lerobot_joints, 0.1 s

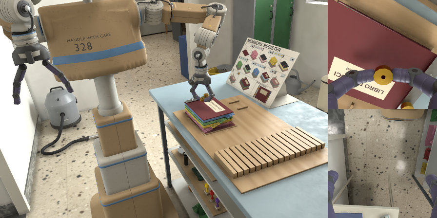R joints 126 7 -125 61 -85 45 44, 470 -217 395, 0 0 -100, 0 100 0, 126, tips 0 -74 146, 0 74 147. L joints 59 76 -83 125 -75 -19 164, 235 412 106, 0 0 -100, -88 -47 0, 19, tips 0 19 129, 0 -16 130. Torso joints 651. Base. Camera 1275 -107 679, -85 26 -46, 34 93 -10
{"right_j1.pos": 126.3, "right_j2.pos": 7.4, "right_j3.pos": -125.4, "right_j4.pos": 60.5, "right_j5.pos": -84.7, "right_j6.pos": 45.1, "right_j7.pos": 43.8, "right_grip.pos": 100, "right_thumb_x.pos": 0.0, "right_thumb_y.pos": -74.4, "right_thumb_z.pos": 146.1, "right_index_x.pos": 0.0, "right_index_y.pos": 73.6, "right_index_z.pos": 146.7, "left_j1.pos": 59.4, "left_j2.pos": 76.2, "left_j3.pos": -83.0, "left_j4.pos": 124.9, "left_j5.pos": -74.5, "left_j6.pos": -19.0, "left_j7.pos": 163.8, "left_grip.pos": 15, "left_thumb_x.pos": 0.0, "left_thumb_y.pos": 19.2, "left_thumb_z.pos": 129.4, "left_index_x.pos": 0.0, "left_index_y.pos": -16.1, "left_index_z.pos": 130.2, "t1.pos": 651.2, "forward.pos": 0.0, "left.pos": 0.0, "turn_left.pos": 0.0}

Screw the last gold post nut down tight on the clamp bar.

{"right_j1.pos": 126.5, "right_j2.pos": 7.8, "right_j3.pos": -124.8, "right_j4.pos": 61.4, "right_j5.pos": -84.7, "right_j6.pos": 44.6, "right_j7.pos": 44.3, "right_grip.pos": 100, "right_thumb_x.pos": 0.0, "right_thumb_y.pos": -74.4, "right_thumb_z.pos": 146.1, "right_index_x.pos": 0.0, "right_index_y.pos": 73.6, "right_index_z.pos": 146.8, "left_j1.pos": 59.4, "left_j2.pos": 76.5, "left_j3.pos": -83.0, "left_j4.pos": 125.3, "left_j5.pos": -74.4, "left_j6.pos": -19.2, "left_j7.pos": 163.7, "left_grip.pos": 3, "left_thumb_x.pos": 0.0, "left_thumb_y.pos": 14.3, "left_thumb_z.pos": 126.9, "left_index_x.pos": 0.0, "left_index_y.pos": -7.7, "left_index_z.pos": 125.4, "t1.pos": 651.2, "forward.pos": -5.8, "left.pos": 0.0, "turn_left.pos": 0.0}
